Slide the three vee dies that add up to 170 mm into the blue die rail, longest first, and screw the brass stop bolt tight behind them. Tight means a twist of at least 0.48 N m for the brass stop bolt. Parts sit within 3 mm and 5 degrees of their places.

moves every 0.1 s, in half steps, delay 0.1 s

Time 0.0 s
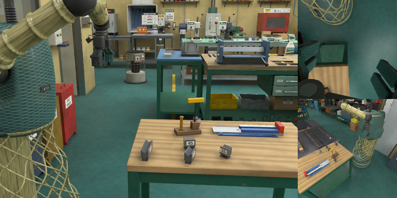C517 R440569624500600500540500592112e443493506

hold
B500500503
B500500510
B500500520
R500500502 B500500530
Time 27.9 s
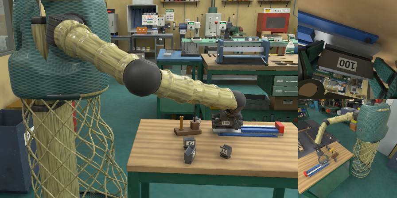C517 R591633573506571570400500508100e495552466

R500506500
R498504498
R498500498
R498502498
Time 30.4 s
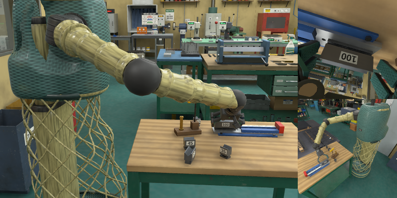C517 R591630573506571570400500508112e495551466

R498474500496494501500
R498482500494486501500
R500482502490476500500
R498482500485470499500
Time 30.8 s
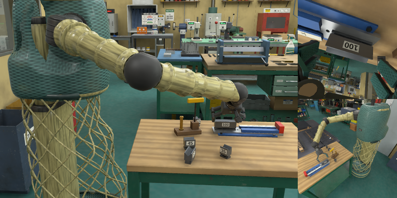C517 R591624573502572569400500503112e497547466

R496480501484468499500
R496482501484468499500
R496486503483466497500
R498488502483466495500
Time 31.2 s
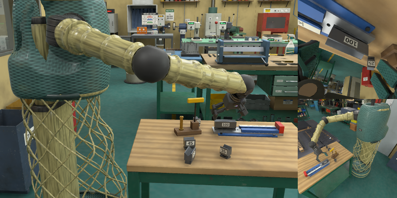C517 R591621572488579560402500480112e503542471

R499490504483468495500
R499492504485468495500
R499494504484468493500e526488530
R499494504484468491492
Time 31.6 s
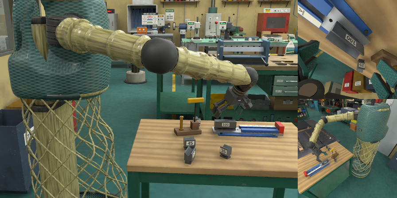C517 R590619573478586546410500457112e510536478

R499496504486468490500
R499496504486468490485
R501498506486468490500
R499500506488468488494
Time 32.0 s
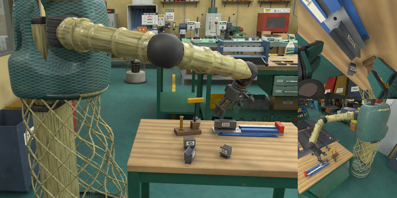C517 R590618573475592531422501437097e514533483

R499502504490468488500
R498502502490468488494
R500504502490468488500
R501506504489468486494
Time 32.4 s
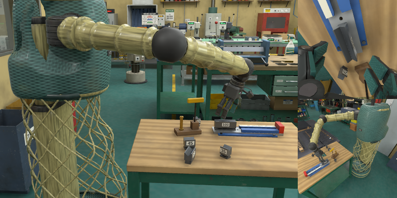C517 R590618574478596518440501420084e517529487

R499506506491468485500
R501504504493468485494
R500504502495468485500
R500504502495468485494
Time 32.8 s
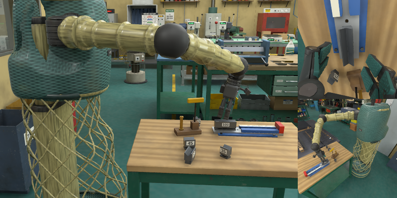C517 R590620575485599507461500408071e519526489

R500504502495468485500
R500504502495468485497
R500504500497474486500
R502502500500482490500e492506489
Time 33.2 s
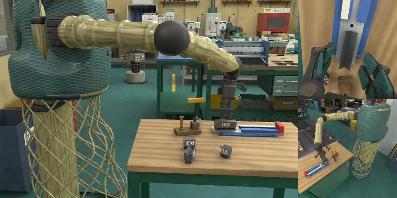C517 R590621575496600501484500401062e519524489

hold
hold
R500498502500500500500
hold
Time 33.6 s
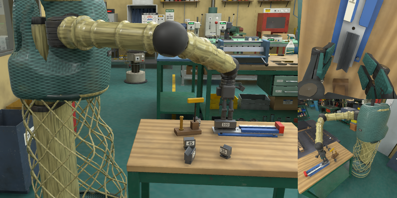C517 R591621575500600500492500400062e518525487

hold
R500504500
R500510502
R500514502
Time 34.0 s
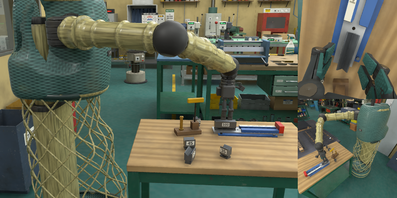C517 R591621575500600500492500400062e518525487

R500512502
R500512500
R498512500
R498512500
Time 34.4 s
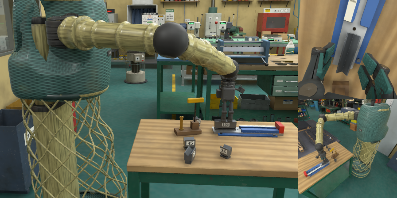C517 R591624575500600500492500400062e518526488

R500512500
R500512500
R498510500
R498510500
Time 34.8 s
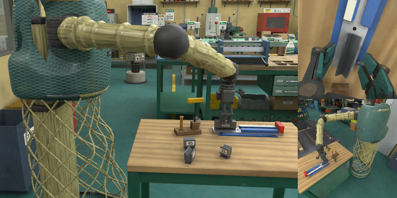C517 R591627575500600500492500400062e518528488

R500510502498498500500
R500512502
R500512500500500500500
R500510500
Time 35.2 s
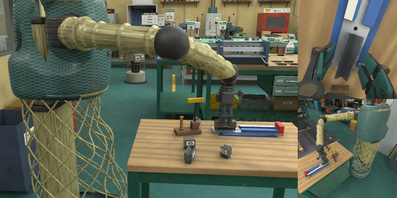C517 R591629575500600500493499400062e519529489

R500510500
R500512500
R500512500
hold
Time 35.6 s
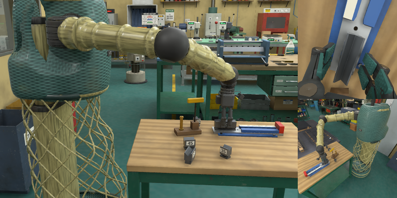C517 R591632575500600500493500400062e519530489

R500500500
hold
hold
R500500500500500500460
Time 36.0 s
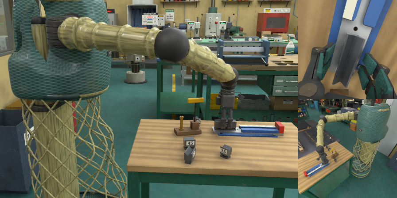C517 R591632575500600500493500400062e519530490

R500500500500500500460
R498500500500500500460
R498500502500500500464
R500500500
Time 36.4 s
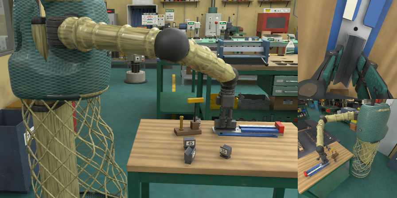C517 R591632575500600500493500400029e519530489

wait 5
R500502500
hold
hold
R502502500
R506502501
R509502502
R513502502
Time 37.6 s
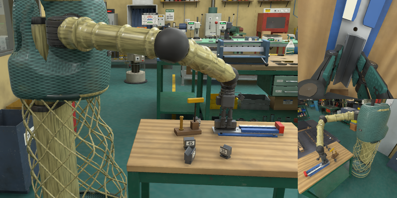C517 R591632575500600500493500400030e519531490

R513502502
R513502502
R513502502
R513500502
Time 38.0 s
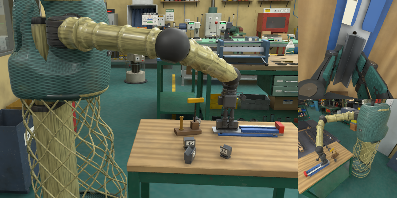C517 R594632575500600500493500400030e520531491

R513500502
R513500502
R515500501
R514500499
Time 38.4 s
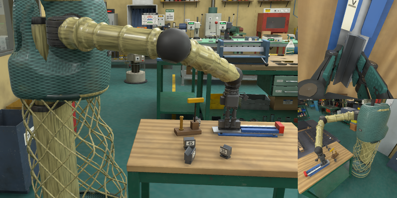C517 R596632575500600500493500400030e521531493

R512500500
R512500500
R513500502
R515500501
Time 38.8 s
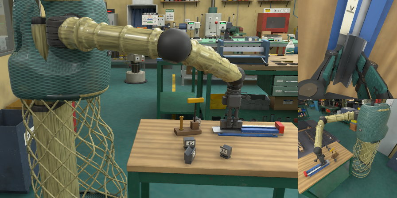C517 R598632575499600500493500400030e522531494

R513500502
R511500502
R513500502
R513500504
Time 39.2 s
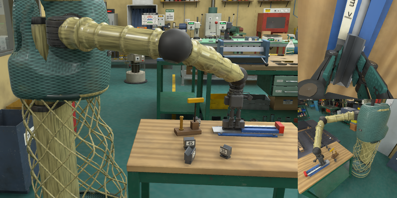C517 R601632575499600500492500400030e522532495

R513500504
R511498504
R513498504
R515498503
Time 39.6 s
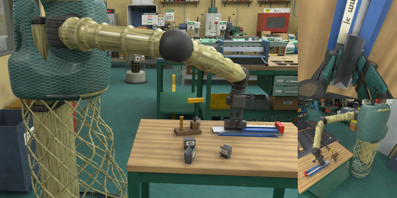C517 R603632574499600500493500400030e523532496

R513498504
R513498504
R513498504
R513500504
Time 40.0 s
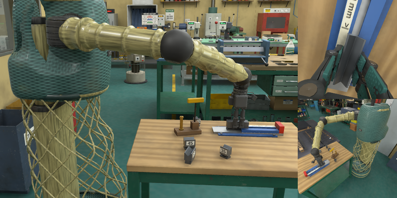C517 R606632574499600500493500400030e524532498

R513500504
R515500503
R498500502500500500500
hold
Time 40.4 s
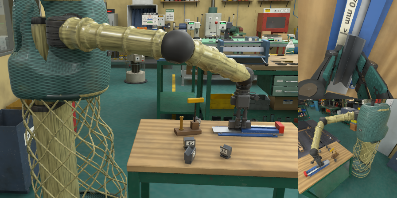C517 R608632574499600500493500400030e525533500

R493500503
hold
hold
hold
R499500504500498498500
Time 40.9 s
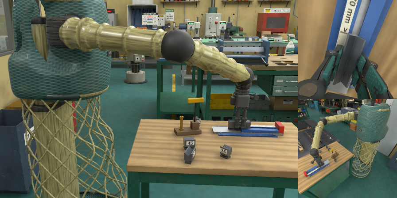C517 R608632574499600500492500400030e524532499

R501500504
R505498503502500498500
R509498502502502498500
R513498502
R515498501
R515496501500500498500
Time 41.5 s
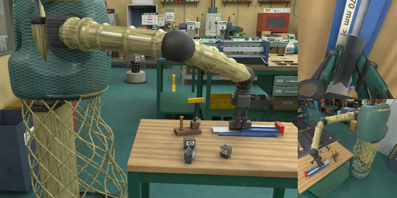C517 R609632574499600500492500400030e525533500

R513496502
R513496502
R513496502
R513496502
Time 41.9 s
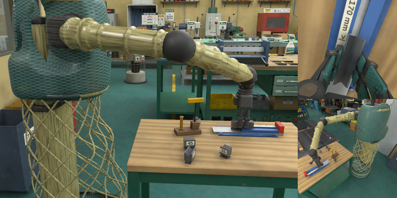C517 R611632574499600500492500400030e526533501

R513496502
R513496502
R512496500
R512496500
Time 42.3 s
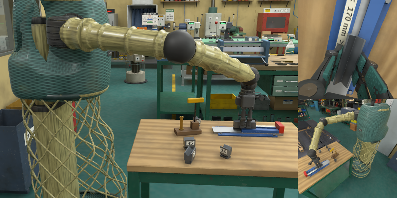C517 R614632574499600500492500400030e526533503

R512496500
R513496502500500500500
R513496502
R510496500
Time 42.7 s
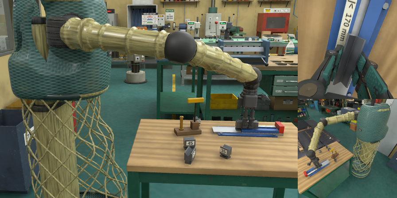C517 R617632573499600500492500400030e527534505

R510496500
R510496500
R512496500500502502500
R512498500
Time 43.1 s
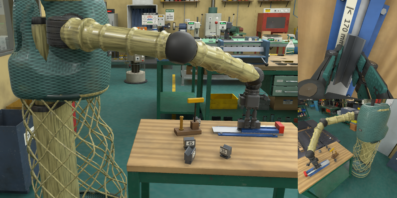C517 R619632573499600500492500400030e528534506

R512498500
R512498500
R512498500
R512498500
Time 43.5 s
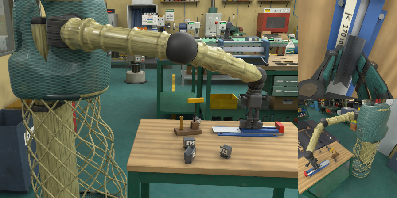C517 R622632573499600500492500400030e529535508

R512498500
R512498500
R512498500500500500500
R512498500
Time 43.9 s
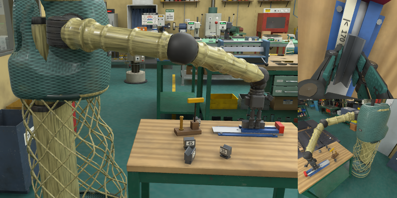C517 R624632573499600500492500400030e530536510

R510498500
R510498500
R512498500
R512496500
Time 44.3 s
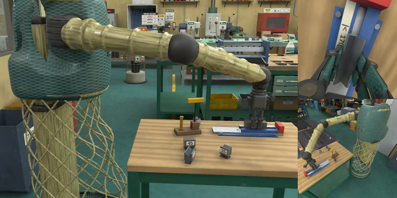C517 R627632573499600500492500400030e530536512

R510498500
R510498500
R512498500
R512498500
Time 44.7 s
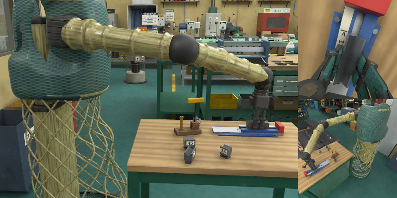C517 R629632572499600500492500400030e531537515

R512498500
R512498500
R512498500
R510498500
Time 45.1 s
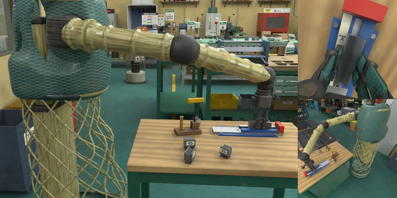C517 R632632572499600500492500400030e532538517

R510498500
R512498500
R512498500
R512496500
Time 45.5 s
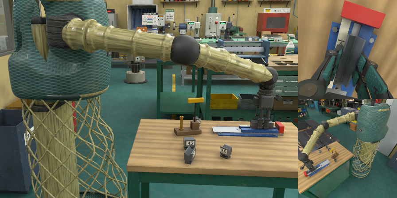C517 R634632572499600500492500400030e533539520

R512496498
R512496500
R510496500
R510496498
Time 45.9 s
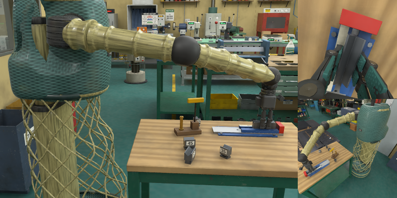C517 R637632572499600500492500400030e534539522

R510496498
R512496498
R510496500
R508496498
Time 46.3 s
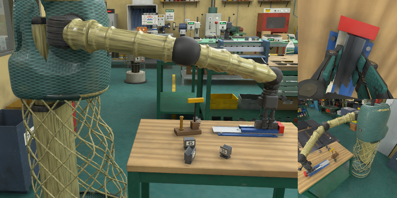C517 R639632572499600500492500400030e534540525

R508498498
hold
hold
R502502500500500500500
hold
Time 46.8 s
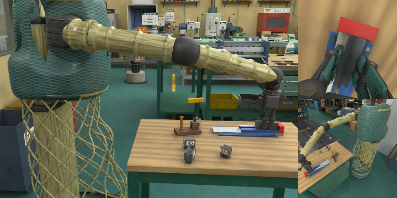C517 R639632572498600500492500400030e534541526

hold
hold
R500500500
hold
hold
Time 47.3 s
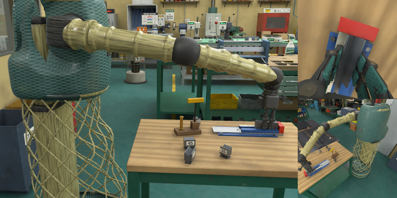C517 R639632572498600500492500400030e534540526

hold
R500500500500500500528
hold
hold
hold
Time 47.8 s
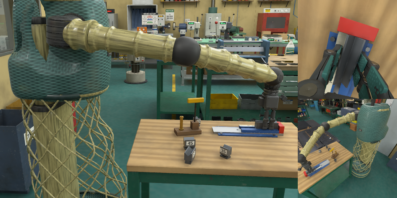C517 R639632571498600500492500400044e534540526

hold
hold
R504484501500502500500
R508468500
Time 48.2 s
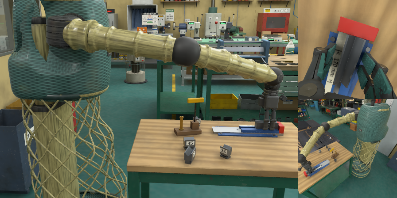C517 R639632571498600500492500400058e534540526

R506450501
R498440498
R478434490
R456436482500498500500
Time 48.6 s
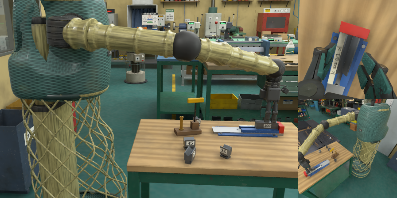C517 R640621571499600500492500400058e534535524

R431456470500496500500
R414480464500494502500
R407500463500494502500
R408506465500494502500
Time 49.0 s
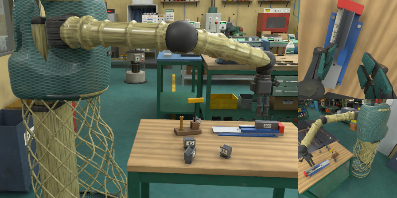C517 R624614565499600499495499400058e528525505

R407506463500494502500
R405506461500494502500
R405506461500494502500
R409504462500494502500e445498425
